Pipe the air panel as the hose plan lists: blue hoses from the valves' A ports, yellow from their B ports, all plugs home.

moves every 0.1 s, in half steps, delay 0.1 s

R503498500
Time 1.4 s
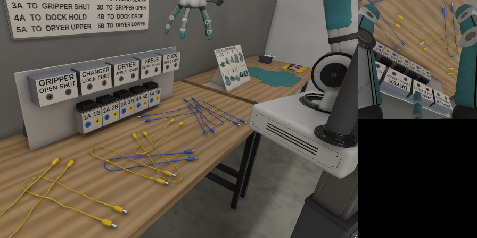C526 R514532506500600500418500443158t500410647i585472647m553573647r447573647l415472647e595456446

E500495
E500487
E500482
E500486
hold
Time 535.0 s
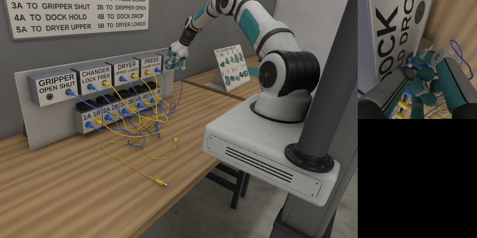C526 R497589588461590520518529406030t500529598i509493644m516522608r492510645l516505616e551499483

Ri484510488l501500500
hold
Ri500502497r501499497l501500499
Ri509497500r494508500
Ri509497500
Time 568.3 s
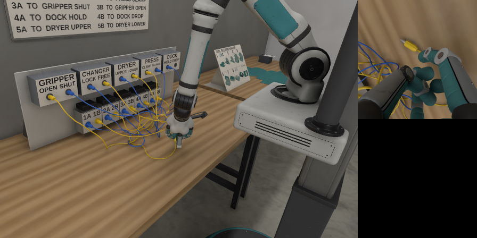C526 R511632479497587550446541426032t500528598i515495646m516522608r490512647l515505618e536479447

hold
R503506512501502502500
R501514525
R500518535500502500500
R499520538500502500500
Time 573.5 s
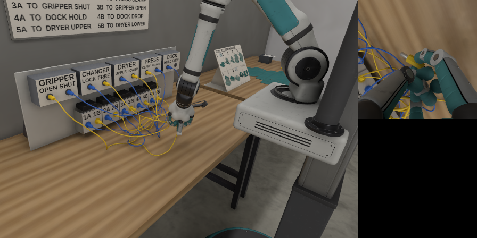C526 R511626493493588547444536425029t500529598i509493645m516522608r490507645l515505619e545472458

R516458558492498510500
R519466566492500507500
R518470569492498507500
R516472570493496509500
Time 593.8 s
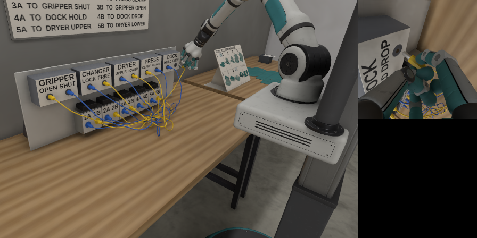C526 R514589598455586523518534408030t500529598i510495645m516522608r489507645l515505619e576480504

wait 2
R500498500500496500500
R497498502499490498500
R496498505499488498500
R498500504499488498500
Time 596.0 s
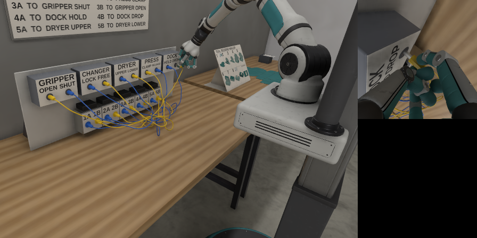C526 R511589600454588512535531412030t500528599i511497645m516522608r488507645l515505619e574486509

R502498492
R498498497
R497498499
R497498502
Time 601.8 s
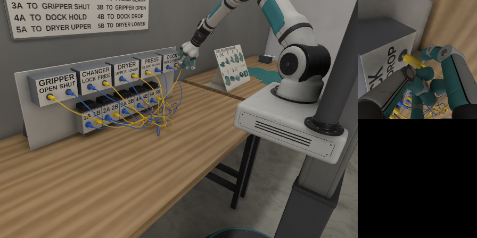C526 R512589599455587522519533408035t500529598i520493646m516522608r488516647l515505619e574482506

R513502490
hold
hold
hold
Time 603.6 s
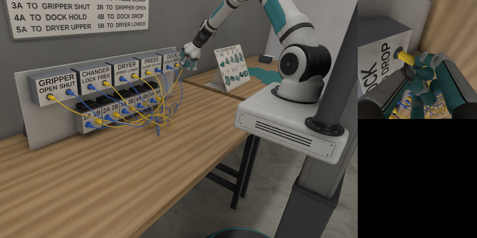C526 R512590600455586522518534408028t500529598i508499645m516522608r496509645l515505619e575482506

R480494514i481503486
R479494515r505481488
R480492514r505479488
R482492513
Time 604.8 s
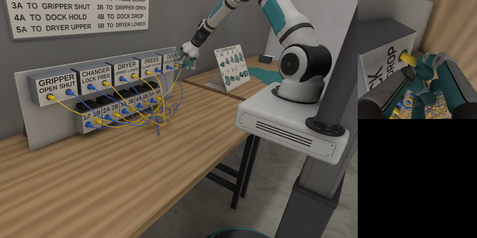C526 R511590600455586522519534408027t500529598i507498644m516522608r495507644l515505619e574482506

R505496497
R502496499
hold
hold
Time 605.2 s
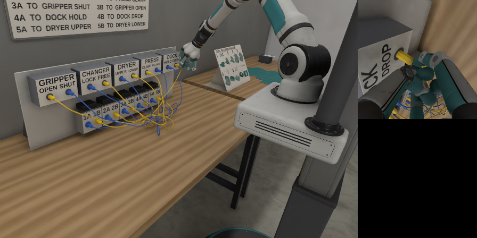C526 R512590599455586523518534408027t500529598i505495643m516522608r494505644l515505619e575482506

Ri504502502r499505502
Ri510500503r497508503
hold
hold
Ri503499501
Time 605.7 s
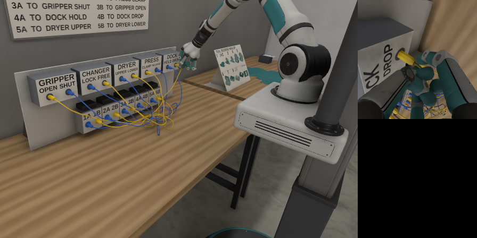C526 R512590600455586523518534408031t500529598i513496646m516522608r491512646l515505619e575482506

hold
hold
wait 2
R513478490
R527458479
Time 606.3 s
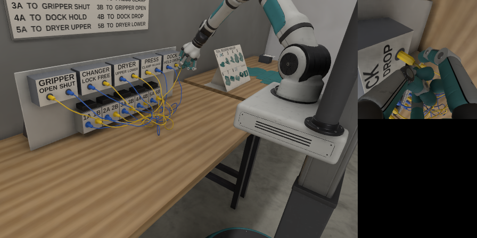C526 R512589599455586523518534408032t500529598i515495646m516522608r491513647l515505619e575480505

R551458460499500498500
R572470445496498498500
R586482441496496498500
R595494445496494498500
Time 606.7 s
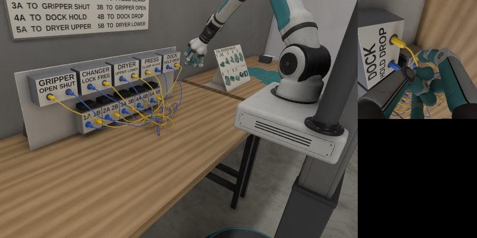C526 R527581589455587521520533408032t500529598i515495646m516522608r491513647l515505619e583470496

R601502458496494498500
R605506469499494498500
R609510479
R608512486500498500500
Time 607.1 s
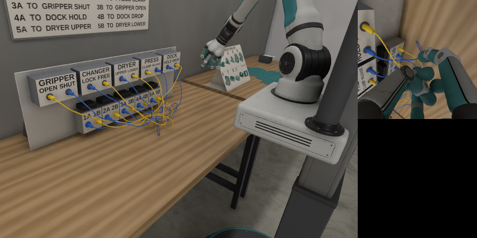C526 R547582582455587519523532408032t500528598i515495646m516522608r491513647l515505618e593465491

R608512489501500502500
R609512488
R607512487503504501500
R600510489503506501500
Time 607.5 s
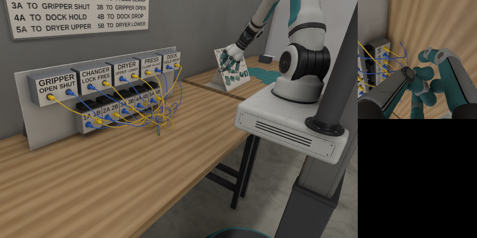C526 R571585580454587520523533408032t500529598i515495646m516522608r491513647l515505619e602464490

R581508491500506500500
R556506492500506500500
R527502495
hold
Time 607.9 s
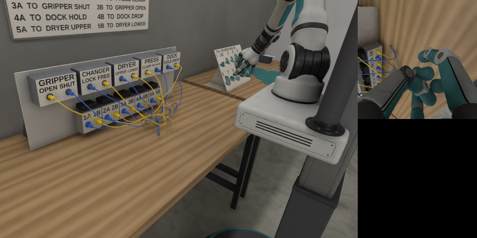C526 R587587578454586523518534408032t500528599i515495646m516522608r491513647l515505618e607464490

R499498498
hold
Rt500499503i501500501m500500501r500501500l501500499
Rt500491516i511497504m502503511r494509503l491497510
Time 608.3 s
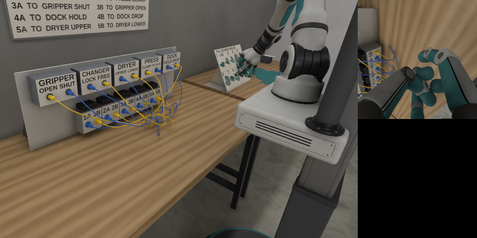C526 R587587578455586523518534408032t500529598i515495646m516522608r491513647l515505619e607464490

Rt500460545i533489508m512516531r480528507l464488528
Rt500416552i555482504m527537538r466547504l424476532
Rt500400535i559481496m533545526r463550497l423477519
Rt500425509i542486492m524533509r473536493l432479500
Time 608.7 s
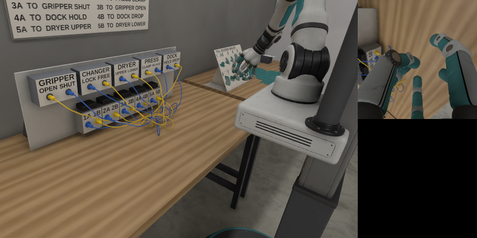C526 R587587578455586523518534408125t500440653i571477652m544561649r456560652l443481654e607464490

Rt500455493m514518499l461488493
hold
hold
Rt500497499
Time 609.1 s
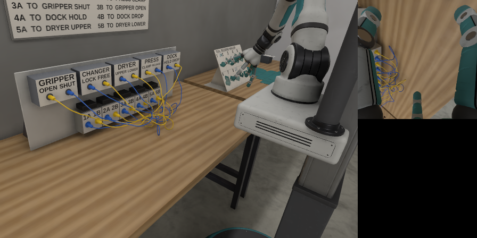C526 R587587578455586523518534408158t500411647i585472647m553573647r447572647l416473647e607464490

Ri501500500
hold
hold
hold
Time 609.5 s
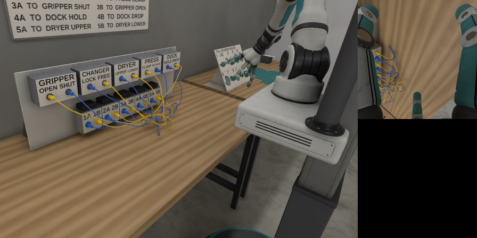C526 R587587578455586523518534408158t500410646i586472646m553573647r447572647l415472647e607464490

hold
hold
hold
hold
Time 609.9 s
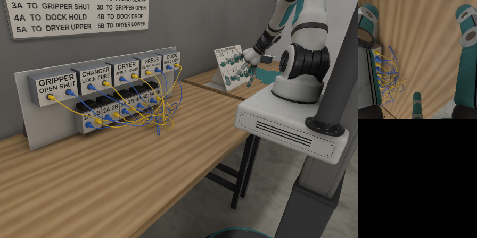C526 R587587578455586523518534408158t500410646i586472647m553573647r447572647l415472647e607464490

done
